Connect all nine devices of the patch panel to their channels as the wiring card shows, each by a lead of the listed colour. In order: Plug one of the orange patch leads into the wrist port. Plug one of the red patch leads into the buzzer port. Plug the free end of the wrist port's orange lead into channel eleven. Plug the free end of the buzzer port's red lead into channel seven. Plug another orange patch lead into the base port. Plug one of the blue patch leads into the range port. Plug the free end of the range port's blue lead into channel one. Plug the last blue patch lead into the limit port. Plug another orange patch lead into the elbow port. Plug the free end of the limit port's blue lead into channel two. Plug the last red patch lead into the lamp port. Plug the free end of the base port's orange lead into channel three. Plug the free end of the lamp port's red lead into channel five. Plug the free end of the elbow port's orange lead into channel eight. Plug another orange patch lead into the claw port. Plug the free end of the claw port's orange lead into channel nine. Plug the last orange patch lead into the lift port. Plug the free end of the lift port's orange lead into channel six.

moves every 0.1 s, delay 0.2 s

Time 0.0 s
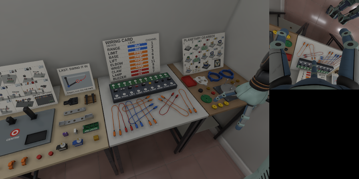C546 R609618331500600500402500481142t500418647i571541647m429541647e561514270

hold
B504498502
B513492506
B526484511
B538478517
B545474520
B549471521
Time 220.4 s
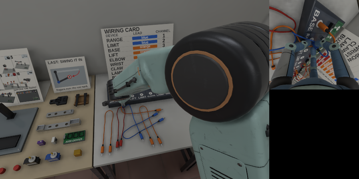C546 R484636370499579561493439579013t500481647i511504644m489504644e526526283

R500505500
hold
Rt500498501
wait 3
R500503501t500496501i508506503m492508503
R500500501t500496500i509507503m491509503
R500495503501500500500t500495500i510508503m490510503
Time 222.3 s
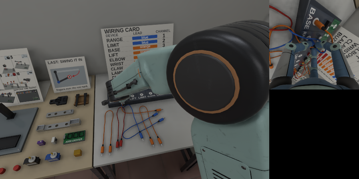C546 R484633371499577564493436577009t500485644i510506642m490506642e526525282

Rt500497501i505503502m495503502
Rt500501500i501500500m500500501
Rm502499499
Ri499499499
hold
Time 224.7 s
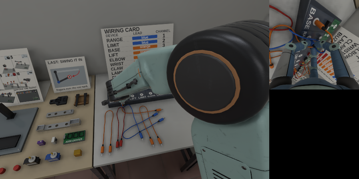C546 R484633371499577564493436577008t500480647i509504643m494503640e526525282

R499512505t500511496
R499513505
R500512505
R500511505
R499508505
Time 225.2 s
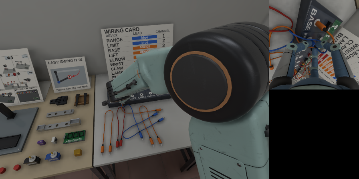C546 R484635372499577564493436577009t500484646i510508643m494506641e525526283

R499502504
R499499503
R499499503
hold
hold
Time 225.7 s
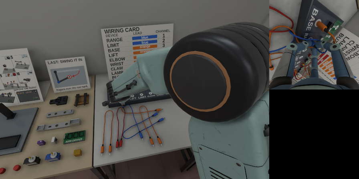C546 R484635371499577563493437577009t500483647i510506643m494506641e525526283

hold
Rt500496499i504503502m492503504
Rt500495499i511506504m484507507
Rt500495499i512507505m482508508
Ri509505503m485507506
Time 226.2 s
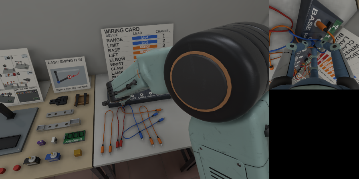C546 R484635372499577563493437577012t500481647i511506644m492506642e525526283

R500499500t500498500i504502501m498501501
R500494498i499500499m505498498
R500489495t500504499i493496497m511495496
R501483490500500499500t500507498i489495496m512494495
R502480486499501497500t500508498i490495496m510494496
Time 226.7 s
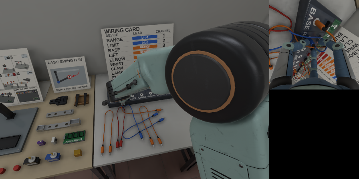C546 R484634371499577564493436577029t500477646i519510647m480511647e526526282

R504484483496502492500t500499501i504502501m496502501
R506491480493503487500i507504503m493504503
R509500479488504482500
R511506479484504480500
R511508480480504481500
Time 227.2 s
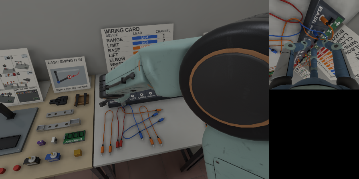C546 R487626362512580558486443581022t500480646i516509646m484509646e528521276

R511509480477505483500
R510509481475505486500
R510508483474505489500
R510507485473504493500
R510507486472504496500
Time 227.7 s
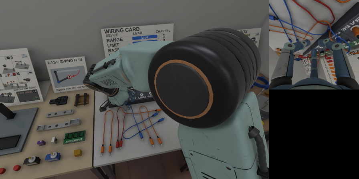C546 R494630350542588521481486597026t500479646i518510647m482511647e520528282

R510508486471504498500
R509508487471504500500
R509507489472504503500
R510506489472504505500
R510506489472503507500
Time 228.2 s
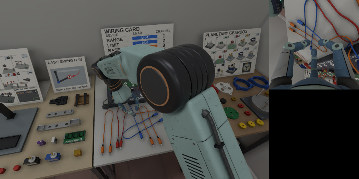C546 R499634341545585472488537592026t500479646i518511647m482511647e516539294

R509507490474503508500
R508509490476504509500
R507511490479504509500
R506514491485502506500
R504514493491501503500
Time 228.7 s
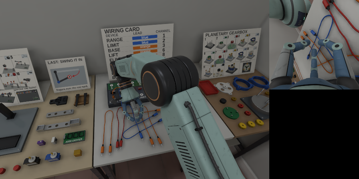C546 R503637334529567432484574566026t500479646i518511647m482511647e519552307

R502509496
hold
hold
hold
R500500500500500501500
hold
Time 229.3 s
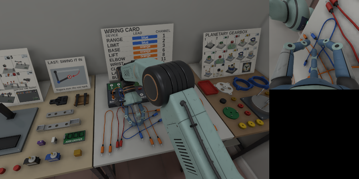C546 R504642331525560424482580557026t500479646i518511647m482511647e520558311

hold
R502502491499500499500t500502500i497498499m503498499
R505504482497499499500t500506498i492495496m509495496
R506504478497498499500t500502499i496498498m504498498
R505505479497498499500t500507497i492495496m509495496
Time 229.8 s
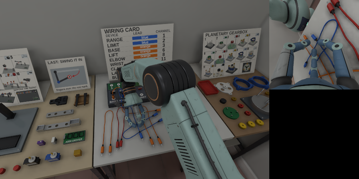C546 R505642328525559423481581556024t500480646i517510646m483510646e520557311

R503508486498499499500t500498501i504502502m496502502
R502511493t500498502i504502503
R502509497
R501507498
R500505499m498502501
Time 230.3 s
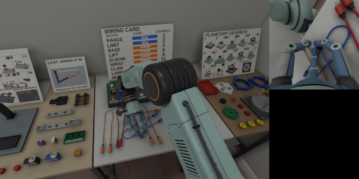C546 R507646320528556422481583553019t500482646i515508646m485508646e520555309

R500504499i502502501
Rm498505502
Ri502504501m498506502
Ri503505501m498507502
Ri503506501m498507502
Ri491497500m510497500
Ri483492490m517493490
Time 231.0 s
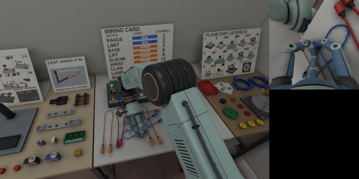C546 R507647320528556422481583553019t500481647i515506646m484506646e519555309

Ri483492490m518493490
Ri482494489m518494489
Ri480499489m520499489
Ri478502488m522502488
hold
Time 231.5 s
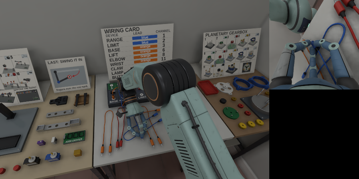C546 R507648320528556422481583553012t500481647i511501643m489500644e519555309

hold
Ri478499488m522501488
hold
hold
R499494501501500500500
R498487503503500500500
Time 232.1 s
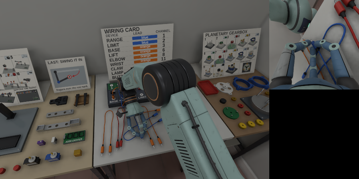C546 R507648320528556422481583553011t500481647i511503643m489502643e519555310

R496480506507499499500
R493474511512499498500
R489471517519499498500
R485471523524499498500
R483473526526499499500
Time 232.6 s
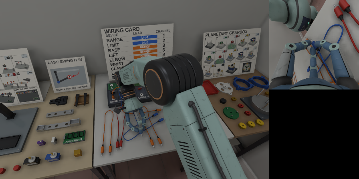C546 R506640323529564429482577561012t500481647i510504644m489503644e520548305

R482476527526500499500
R482477529527501499500
R481478531527502500500
R479480532527503502500
R478482534527504503500
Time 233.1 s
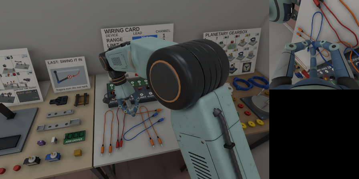C546 R497626339532589467484540590012t500481647i510504644m489503644e521535293

R478486536526504503500
R476490539526505504500
R475494541525505505500
R475498542524505506500
R475503542523504507500
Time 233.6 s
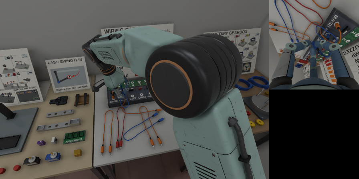C546 R484617360528596511491491599012t500481647i510504644m489503644e519532288

R475509541521504508500
R475513540519504509500
R478518537517502508500
R482522531513501507500
R487524522509501505500
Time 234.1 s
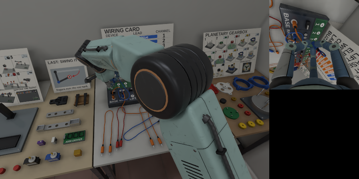C546 R470619384518587546504453588012t500481647i510504644m489503644e513538291

R493523513505501503500
R498520505502500501500
R500512502
hold
hold
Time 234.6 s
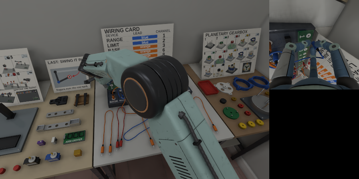C546 R464631394513581558509441580012t500481647i510504644m489503644e508547297

hold
hold
R501504500500500501500
R502508501499500501500
R502507501
R501505501
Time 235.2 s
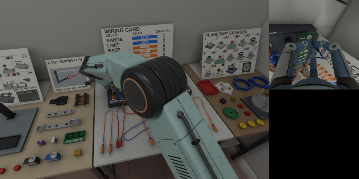C546 R464632395512581558510441580012t500481647i510504644m489503644e509547297

R500504500
R500503500
R500503500
R500504500
hold
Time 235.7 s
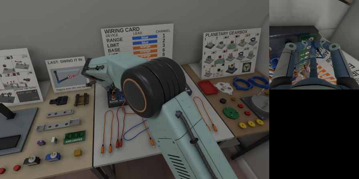C546 R465635395512581557510442581012t500481647i510504644m489503644e508548298

R500502500
hold
hold
R500505499503500498500
R499507498506500496500
R498508498504500496500
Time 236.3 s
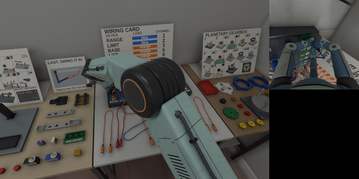C546 R465636395512581557510442581012t500481647i510505644m489503644e508548298

R499508499
R500507500500500500500
hold
hold
R500504501i485495491m515495491
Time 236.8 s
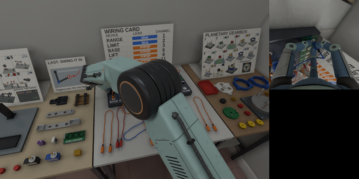C546 R464637394515577562507436577012t500482646i509507644m488504644e506549298

R500502501t500499500i494499497m506499497
R501496504i501501500m499501500
R502490506t500497500i503502500m498502500
R502489505t500498500i502502500
R501493502
Ri502501501m498502501
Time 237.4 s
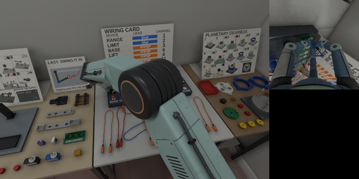C546 R465634396515577562507437577016t500480646i512507644m487504644e507548297

Ri504501502m497503502
Ri505502502m497504502
hold
Ri503501501m498503501
hold
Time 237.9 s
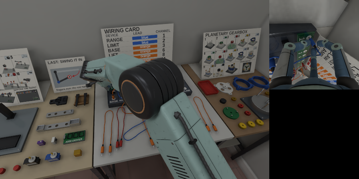C546 R465633396515577562507437577022t500480646i516510645m484508646e507548297

Rt500503500i492495501m508496501
Ri484490490m517491490
Ri483490490m517491490
Ri484491489m516491489
Rt500502500i484493489m516493489
Rt500504499i483494488m517495488
Rt500506499
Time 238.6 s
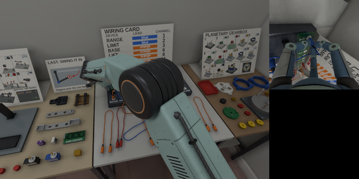C546 R465633396515577562507437577009t500481647i509503642m492503642e507548297

Rt500508498
Rt500510497i484495489
Rt500511496
hold
hold
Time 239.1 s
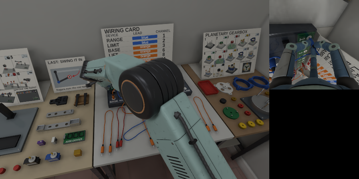C546 R465633396515577562507437577008t500482648i508503642m492502642e507548297

R501502503
R501504504
R501508504
R501511504t500500499
R500513504
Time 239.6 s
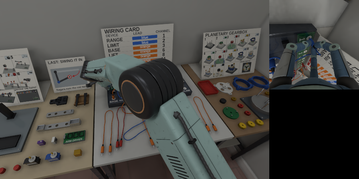C546 R465634396515577562507437577008t500483647i508505642m492504642e507548298

R500512504t500497501i484491489
hold
R501506502
R501503501t500502501
R501500501
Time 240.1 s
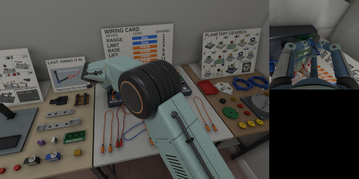C546 R465636397515577562507437577009t500481646i508505642m492504641e507550299

R500500501
hold
hold
R501501501t500499499i512508506m487509506
Rt500498498i514509506m485510507
Ri516510506m484511507
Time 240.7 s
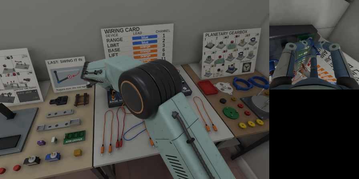C546 R465635397515577562507437577009t500480648i508504642m492503641e507549298

Ri507504502m487508504
R499497499i499500500
R499491497i496498499m495503501
R499484493500500499500t500501501m498501501
R500479489500499498500m501500500
